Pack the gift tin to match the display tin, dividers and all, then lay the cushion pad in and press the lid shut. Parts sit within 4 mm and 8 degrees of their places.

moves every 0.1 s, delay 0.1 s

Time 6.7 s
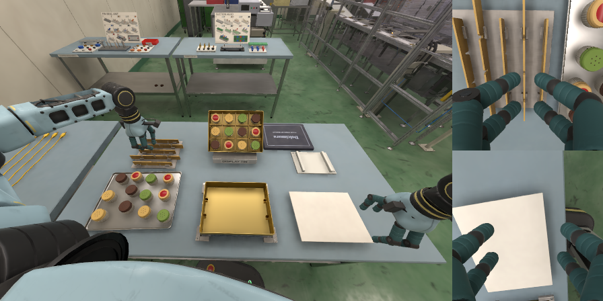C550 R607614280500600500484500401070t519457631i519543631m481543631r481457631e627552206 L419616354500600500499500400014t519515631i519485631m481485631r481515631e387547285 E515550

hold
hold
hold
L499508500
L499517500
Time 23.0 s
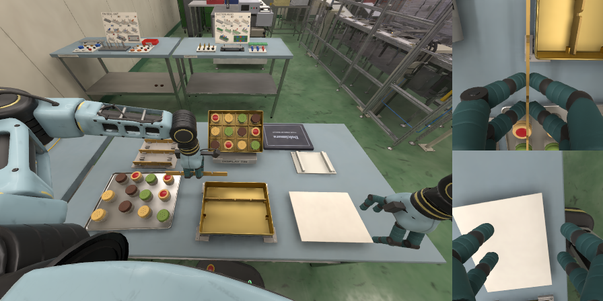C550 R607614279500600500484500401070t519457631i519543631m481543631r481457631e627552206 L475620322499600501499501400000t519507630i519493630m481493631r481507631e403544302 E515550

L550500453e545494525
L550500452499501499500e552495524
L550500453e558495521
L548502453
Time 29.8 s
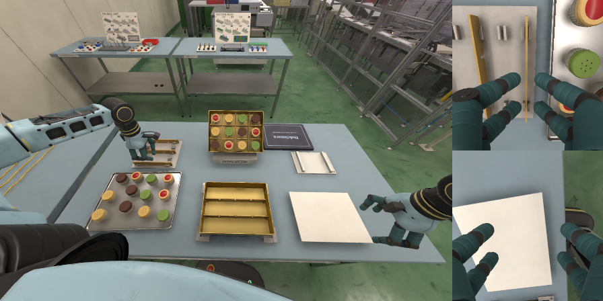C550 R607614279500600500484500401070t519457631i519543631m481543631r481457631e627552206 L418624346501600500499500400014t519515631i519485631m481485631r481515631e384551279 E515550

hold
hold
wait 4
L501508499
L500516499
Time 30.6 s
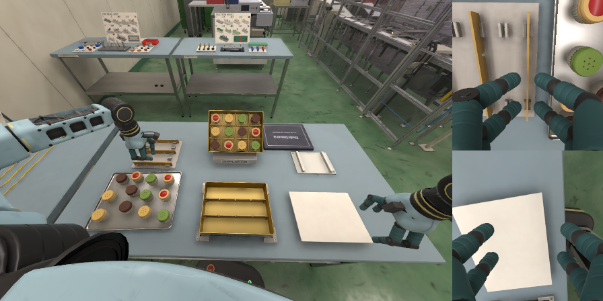C550 R607614279500600500484500401070t519457631i519543631m481543631r481457631e627552206 L418624346500600500499500400014t519515631i519485631m481485631r481515631e384551280 E515550

L500524499
L500525499
L500524499500500500500
L500520499
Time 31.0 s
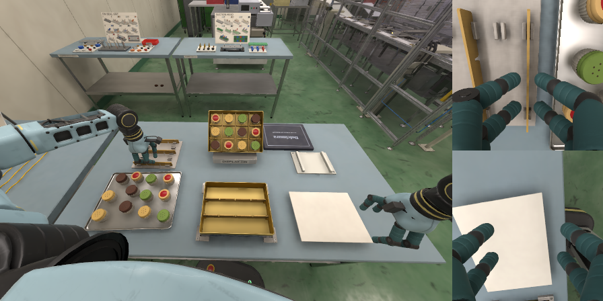C550 R607614280500600500484500401070t519457631i519543631m481543631r481457631e627552206 L418631346500600500499500400014t519515631i519485631m481485631r481515631e385552281 E515550

L500513498
hold
hold
hold
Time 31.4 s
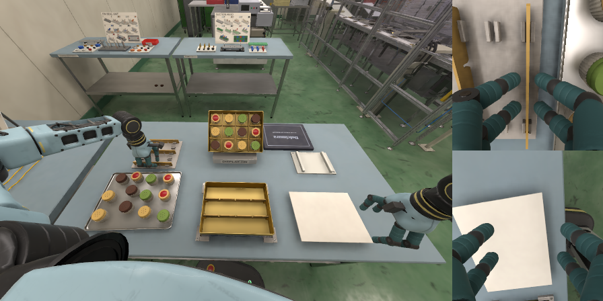C550 R607614279500600500484500401070t519457631i519543631m481543631r481457631e627552206 L418637346500600500499500400014t519515631i519485631m481485631r481515631e386553283 E515550

hold
Lt500496500i500504500m500505500r500495500
hold
Lt500496500i500504500m500505500r500495500
Lt500496500i500504500m500506500r500495500
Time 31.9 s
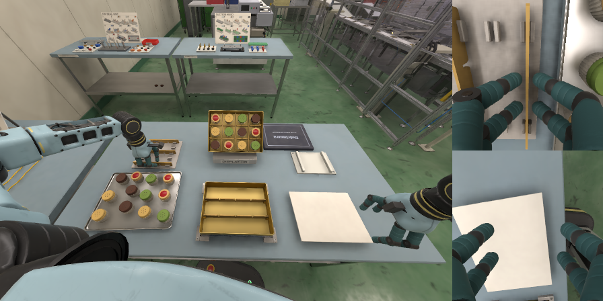C550 R607614279500600500484500401070t519457631i519543631m481543631r481457631e627552206 L418637346500600500499500400009t519512631i519487631m481488631r481512631e386553283 E515550

Lt500496500i500504500m500505500r500495500
Lt500496500i500504500m500505500r500495500
L500493499t500499500i500505500m500501499r500500499
L500483499t500498499i500503499m500506498r500495498
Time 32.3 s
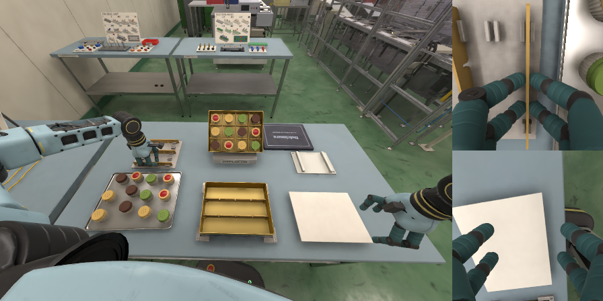C550 R607614279500600500484500401070t519457631i519543631m481543631r481457631e627552206 L418637346500600500499500400001t519508631i519491631m481492632r481508632e386553283 E515550

L504470498t500493497i500510495m500513494r500488494
L511459494500501500500t500488494i500516491m500519490r500481490
L520459490500505500500t500488494i500518490m500520489r500479489
L529470485500513500500
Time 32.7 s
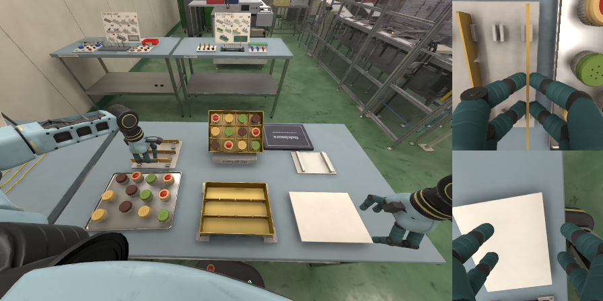C550 R607614279500600500484500401070t519457631i519543631m481543631r481457631e627552206 L419628346500600500499500400000t519507631i519493631m481493631r481507631e384552280 E515550

L538484482499519500500i500517491r500480490
L546494478499523500500
L551498476499524500500
Re500501501 L554499474500523500500e512492519
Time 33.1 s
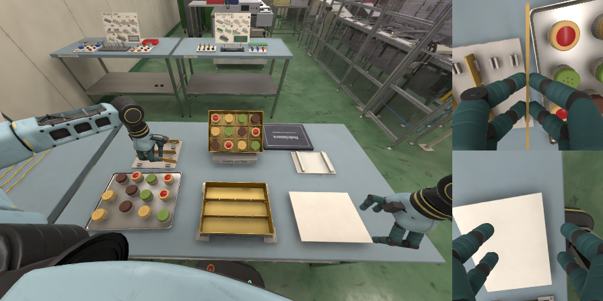C550 R607614280500600500484500401070t519457631i519543631m481543631r481457631e627552206 L431620341500600500480500402000t519507630i519493631m481493631r481507631e385551281 E515550

L555499473500523500500e515490523
L555499473500523499500e519489526
L554500473499524499500
L554500473499524499500
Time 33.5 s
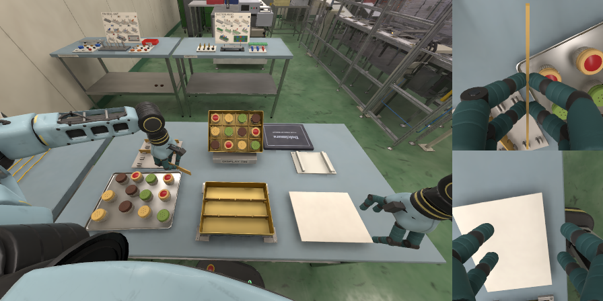C550 R607614280500600500484500401070t519457631i519543631m481543631r481457631e627552206 L450620332499600501454500411000t519507630i519493631m481493631r481507631e389548289 E515550

L555500473499524499500
L555500473500524499500
L555500473500523499500
L555499473500523499500e544492531
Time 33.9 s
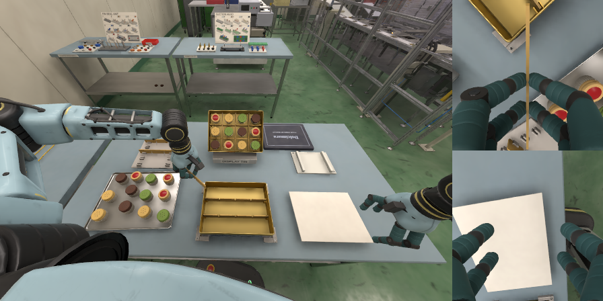C550 R607614279500600500484500401070t519457631i519543631m481543631r481457631e627552206 L469620323499600500431499428000t519507630i519493631m481493631r481507631e399545299 E515550

L555499473499523499500e547491529
L555499473499524499500
L555500473500524499500
L555500473500524499500
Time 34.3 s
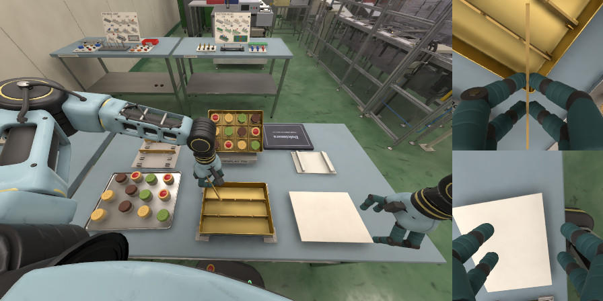C550 R607614279500600500484500401070t519457631i519543631m481543631r481457631e627552206 L488620314499600500413499450000t519507630i519493631m481493631r481507631e415542310 E515550

L555500473500523499500
L554500473499523499500e558501511
L552500474499523499500e555502507
L548501477500523498500e550504503
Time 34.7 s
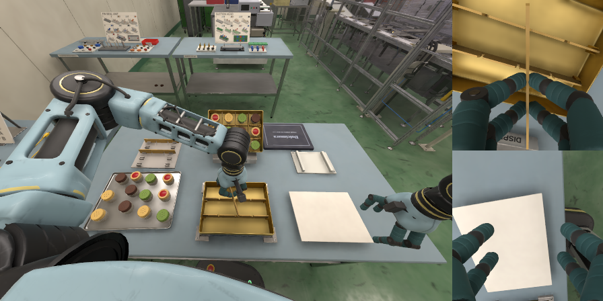C550 R607614279500600500484500401070t519457631i519543631m481543631r481457631e627552206 L507620306499600500403499476000t519507630i519493631m481493631r481507631e435543316 E515550

L539506481500519498500e542506500
L528513485500513498500
L517513491
L508509496
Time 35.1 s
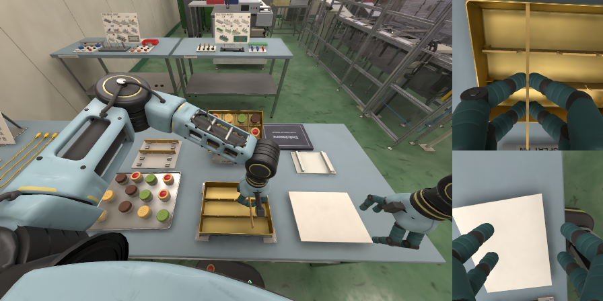C550 R607614279500600500484500401070t519457631i519543631m481543631r481457631e627552206 L521622299499600500400499499000t519507630i519493631m481493631r481507631e451545317 E515550

hold
hold
hold
hold
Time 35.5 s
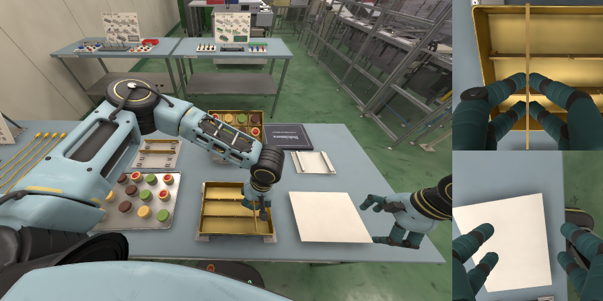C550 R607614279500600500484500401070t519457631i519543631m481543631r481457631e627552206 L524624298500600500400500501000t519507630i519493631m481493631r481507631e453546317 E515550

hold
hold
L498499499
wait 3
L499508500
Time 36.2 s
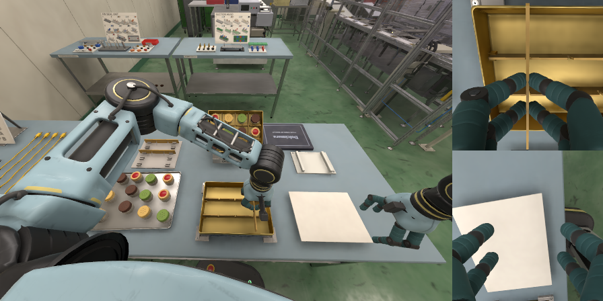C550 R607614279500600500484500401070t519457631i519543631m481543631r481457631e627552206 L524624298500600500400500501000t519507630i519493631m481493631r481507631e453546317 E515550

L499515500500501500500
L499520500
L499519499
L499518499
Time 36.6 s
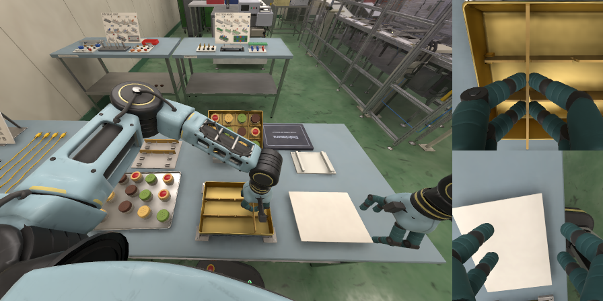C550 R607614279500600500484500401070t519457631i519543631m481543631r481457631e627552206 L524629298500600500400500502000t519507630i519493631m481493631r481507631e454548317 E515550

L499517499
L499515499
L498513499
L498509499
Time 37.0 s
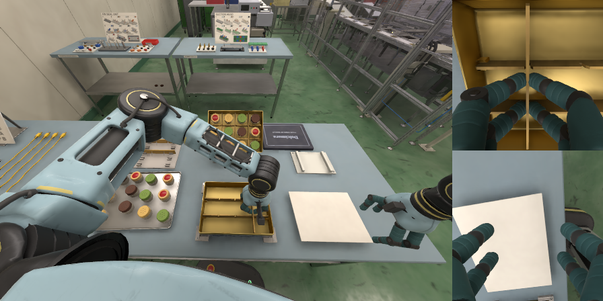C550 R607614279500600500484500401070t519457631i519543631m481543631r481457631e627552206 L524635298500600500400500502000t519507630i519493631m481493631r481507631e455552317 E515550

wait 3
Lt500492496i500513493m500515492r500485492
Lt500497499i500505498m500505498r500495498
Lt500501500i500499500m500499500r500501500
Lt500503500i500497500m500497500r500503500
Lt500505500i500495500m500495500r500505500
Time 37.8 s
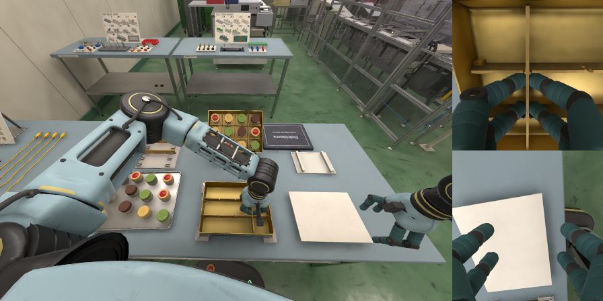C550 R607614279500600500484500401070t519457631i519543631m481543631r481457631e627552206 L524637298500600500400500502000t519508631i519492631m481492632r481508631e455553317 E515550

Lt500507500i500493500m500492499r500507499
Lt500505500i500495500m500494499
Lm500497500r500503500
hold
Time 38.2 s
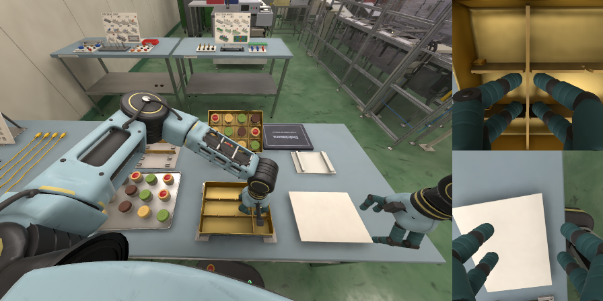C550 R607614279500600500484500401070t519457631i519543631m481543631r481457631e627552206 L524637298500600500400500502013t519514631i519486631m481485631r481514631e455553317 E515550

L499499500
L499496500
L499486499
L498476500
L491466504500498500500e487479501
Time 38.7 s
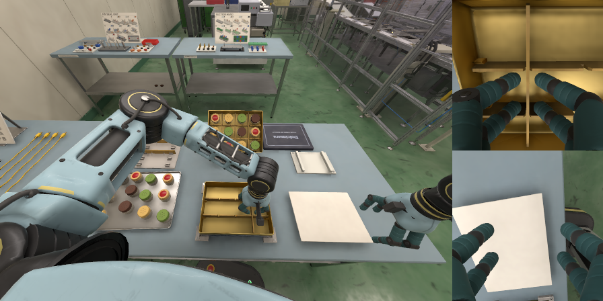C550 R607614279500600500484500401070t519457631i519543631m481543631r481457631e627552206 L524636298500600500400500502014t519515631i519485631m481485631r481515631e455552317 E515550

L482463510500496501500t500500501
L471469516500489501500
L463481522500483501500
L455491527500479500500
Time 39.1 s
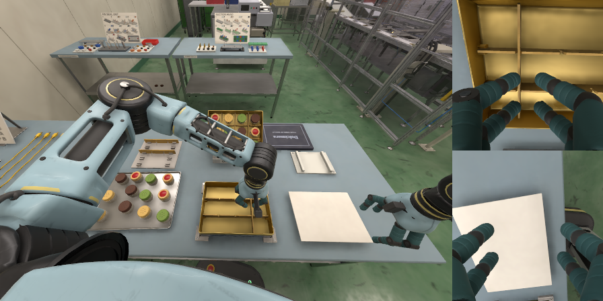C550 R607614279499600500484500401070t519457631i519543631m481543631r481457631e626552206 L519624301500600500400500497014t519515631i519485631m481485631r481515631e448545317 E515550

L450497531500477500500
L446499532500477500500e446497490
L445500533500476501500e448498487
L445500533500477501500e448498483
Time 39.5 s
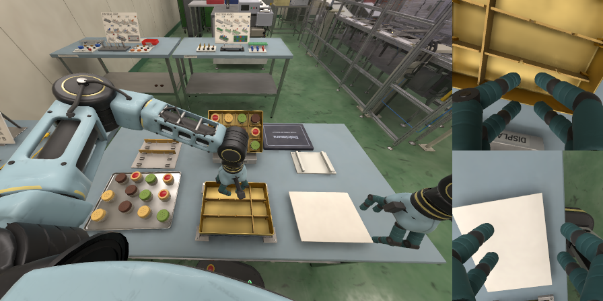C550 R607614279500600500484500401070t519457631i519543631m481543631r481457631e627552205 L503622311501600500404501471014t519515631i519485631m481485631r481515631e430544315 E515550

L445500533500477501500e453500481
L445500533500477501500
L445500534500476501500
L445501534500476501500
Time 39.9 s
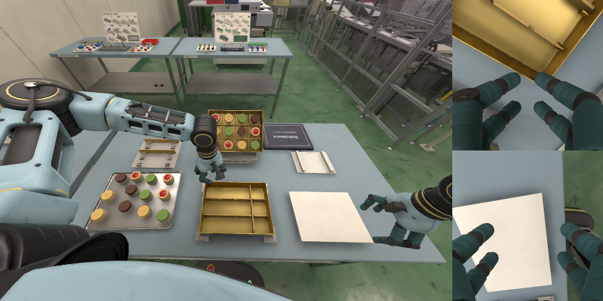C550 R607614279500600500484500401070t519457631i519543631m481543631r481457631e627552205 L484621323501600500416500446014t519515631i519485631m481485631r481515631e412543309 E515550

L444501534500477501500
L445500533500477501500
L445500533500477501500
L445500533500476501500e482502483
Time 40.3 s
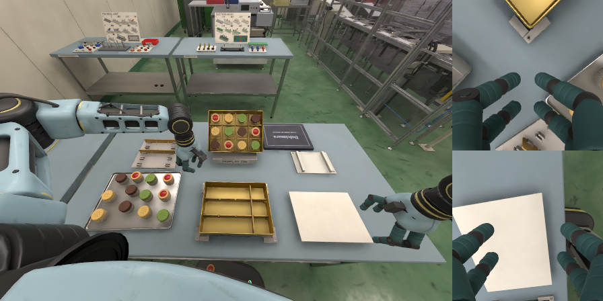C550 R607614279500600500484500401070t519457631i519543631m481543631r481457631e627552206 L466622334501600499434500425014t519515631i519485631m481485631r481515631e400546300 E515550

L445500533501477501500
L445500534501477501500
L445500533501477501500
L445500533500477501500
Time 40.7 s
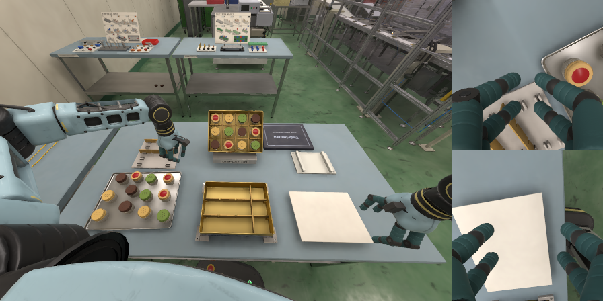C550 R607614279500600500484500401070t519457631i519543631m481543631r481457631e627552206 L447622346501600500457500410014t519515631i519485631m481485631r481515631e394547294 E515550

L446500533500477501500
L450501531501477501500
L456502527501478501500
L465504521501484501500e504500504
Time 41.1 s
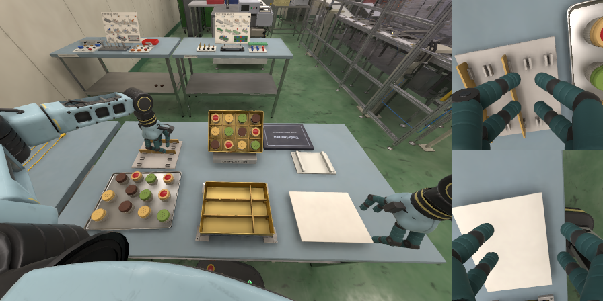C550 R607614279500600500484500401070t519457631i519543631m481543631r481457631e627552206 L428622357501600499484499401014t519515631i519485631m481485631r481515631e392549292 E515550

L474506516501490501500e505498505
L485505509
L493502504
L498500500
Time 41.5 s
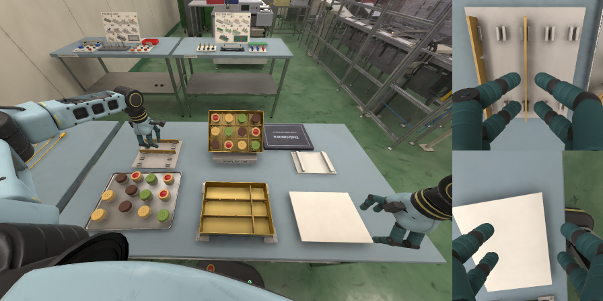C550 R607614279500600500484500401070t519457631i519543631m481543631r481457631e627552205 L418624363500600499499499400014t519515631i519485631m481485631r481515631e394549294 E515550

hold
hold
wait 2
L501500499
hold
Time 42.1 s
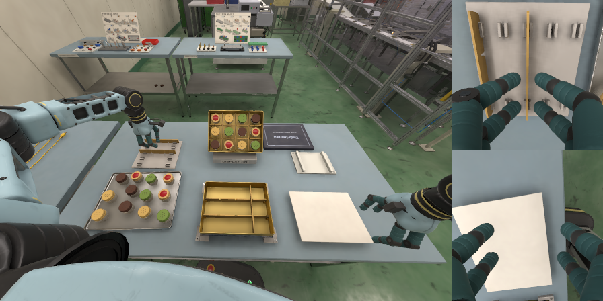C550 R607614279500600500484500401070t519457631i519543631m481543631r481457631e627552206 L418624364500600500499500400014t519515631i519485631m481485631r481515631e393549294 E515550

L501499499
hold
hold
L500508499
L500516499
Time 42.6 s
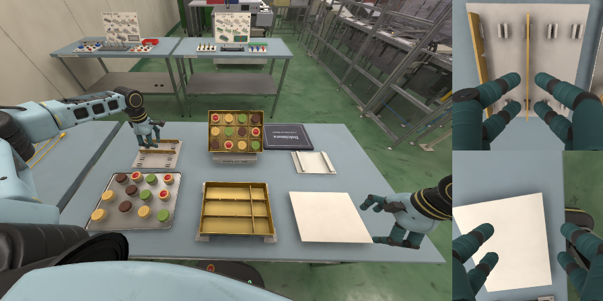C550 R607614279500600500484500401070t519457631i519543631m481543631r481457631e627552206 L418624364500600500499500400014t519515631i519485631m481485631r481515631e394549294 E515550

L500524499
L500526499
L500524499
L500520498
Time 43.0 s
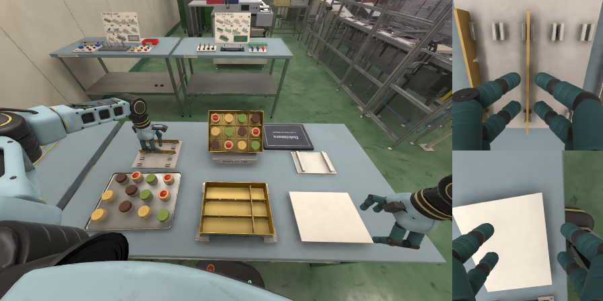C550 R607614279500600500484500401070t519457631i519543631m481543631r481457631e627552205 L418632364500600500499500400014t519515631i519485631m481485631r481515631e395551295 E515550

L499512498
hold
L500501499
hold
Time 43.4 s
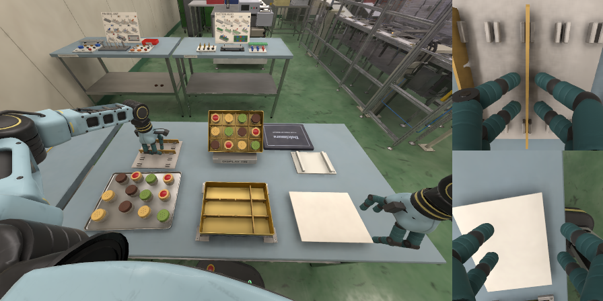C550 R607614279500600500484500401070t519457631i519543631m481543631r481457631e627552206 L418636364500600500499500400014t519515631i519485631m481485631r481515631e396552296 E515550

hold
Lt500494500i500504500m500506500r500495500
hold
Lt500494500i500504500m500506500r500495500
Lt500494500i500504500m500506500r500495500
L499497499t500495500i500504500m500506500r500495500
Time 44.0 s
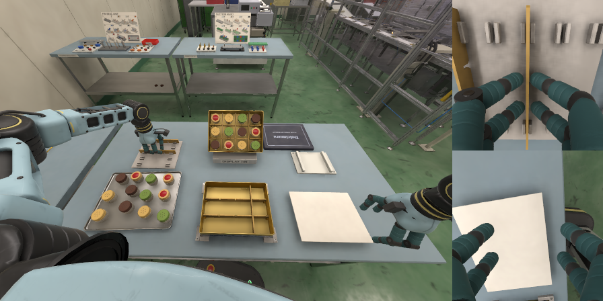C550 R607614279500600500484500401070t519457631i519543631m481543631r481457631e627552205 L418636364500600500499500400005t519509632i519488631m481490631r481511631e396552296 E515550

L499488499t500499499i500504500m500501499r500495500
L501476498i500505500m500501499r500499500
L507463494t500493497i500506497m500510496r500493497
L514457489500502500500t500487495i500512494m500518492r500486493
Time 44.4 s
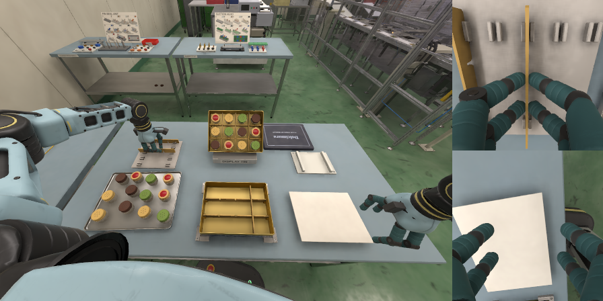C550 R607614279500600500484500401070t519457631i519543631m481543631r481457631e627552205 L418633364500600500499500400001t519508632i519491631m481491632r481508632e395551295 E515550

L521465483500508500500t500484493i500517490m500522489r500481489
L528477478499516500500i500519490r500480489e495493493
L535490473499521500500t500487494e498494497
L541496469499523500500
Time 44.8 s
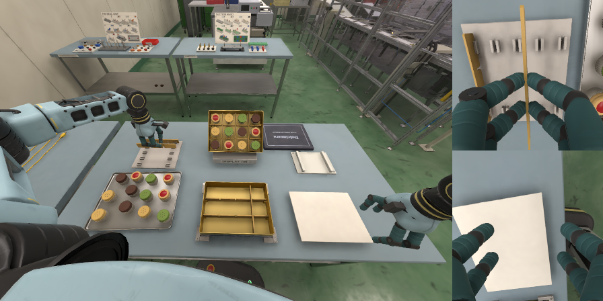C550 R607614279500600500484500401070t519457631i519543631m481543631r481457631e627552206 L424621359500600501491501400000t519505631i519491631m481493631r481507631e392549292 E515550

L545499466499524500500
L547499464499524500500
L547499464499524499500
L547500464499524499500
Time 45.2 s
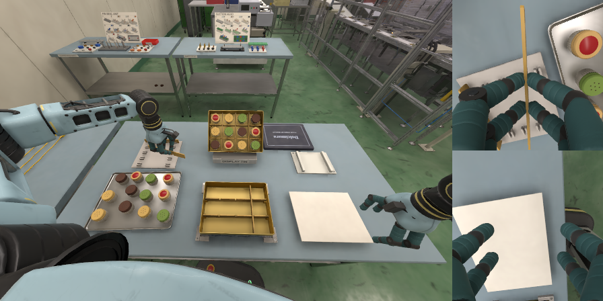C550 R607614279500600500484500401070t519457631i519543631m481543631r481457631e627552206 L439620349499600501464500407000t519505631i519491631m481493631r481507631e391547291 E515550

L547500464499524499500e511495512
L548500464499524500500e515493516
L547500464499523500500e518492518
L547500464499523499500
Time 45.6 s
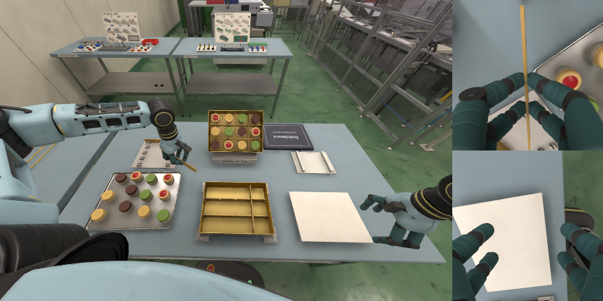C550 R607614279500600500484500401070t519457631i519543631m481543631r481457631e627552206 L456620337499600500439500421000t519505631i519491631m481493631r481507631e395546295 E515550

L547500464499524499500
L547500464500524499500
L547500464500524499500
L547500464500524499500t500488494i500520489
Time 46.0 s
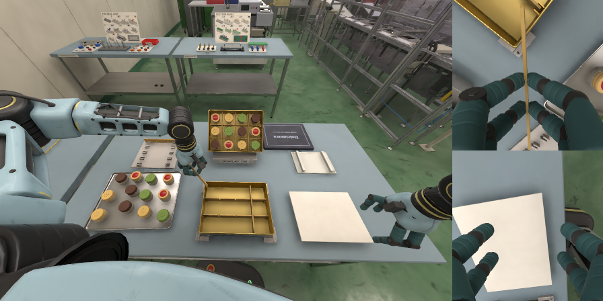C550 R607614279500600500484500401070t519457631i519543631m481543631r481457631e627552206 L472620325499600500419499441000t519505631i519491631m481493631r481507631e402544302 E515550

L547500463499524499500e540494523
L547500463499524499500
L547500463499523499500
L546500464499523499500
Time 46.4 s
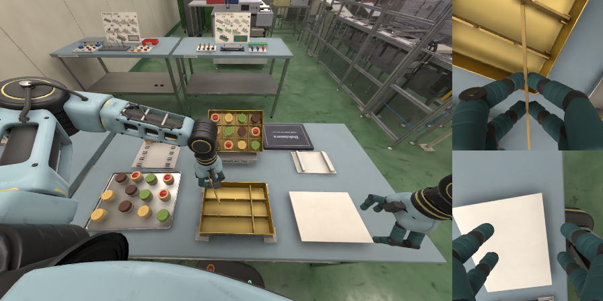C550 R607614279500600500484500401070t519457631i519543631m481543631r481457631e627552206 L489620313499600500406500466000t519505631i519491631m481493631r481507631e416542310 E515550

L543501467499523499500
L538504471500522499500
L529510477500516499500e537504507
L519514484500509499500
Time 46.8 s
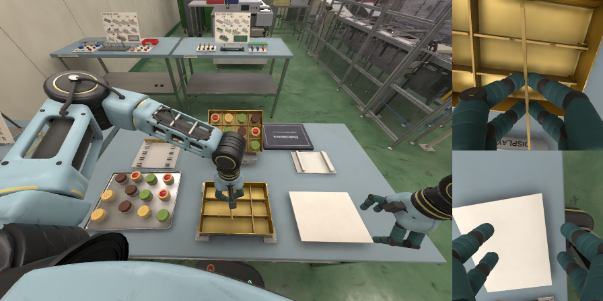C550 R607614279500600500484500401070t519457631i519543631m481543631r481457631e627552206 L504620302499600500400499493000t519505631i519491631m481493631r481507631e432543316 E515550

L510512491
hold
hold
hold
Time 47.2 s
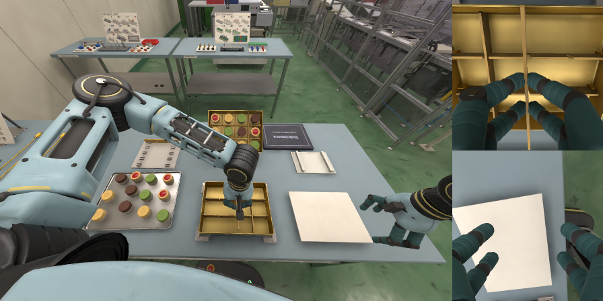C550 R607614279500600500484500401070t519457631i519543631m481543631r481457631e627552206 L509624298500600500400500501000t519505631i519491631m481493631r481507631e440544317 E515550

hold
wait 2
L498499500
L497499500
hold
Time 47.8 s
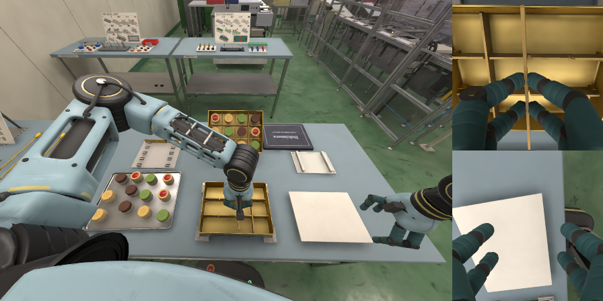C550 R607614279500600500484500401070t519457631i519543631m481543631r481457631e627552206 L509624298500600500400500501000t519505631i519491631m481493631r481507631e439545317 E515550

hold
L499500499
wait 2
L498505499500503500500
L498510499500505500500
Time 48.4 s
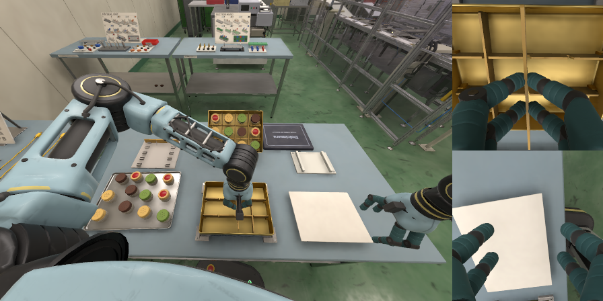C550 R607614279500600500484500401070t519457631i519543631m481543631r481457631e627552206 L509624298500600500400500501000t519505631i519491631m481493631r481507631e439544317 E515550

L498517499
L498520499
L498521499
L499519499
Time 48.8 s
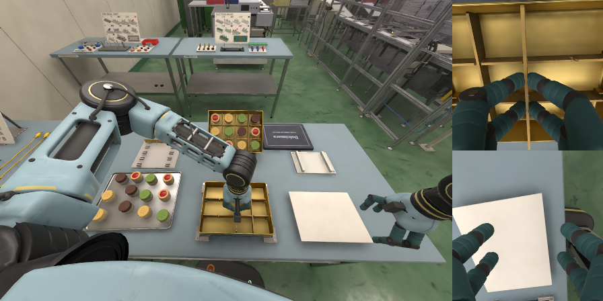C550 R607614279500600500484500401070t519457631i519543631m481543631r481457631e627552206 L509630298500600500400500505000t519505631i519491631m481493631r481507631e440547317 E515550

L499517499
L499515499
L499510499
hold
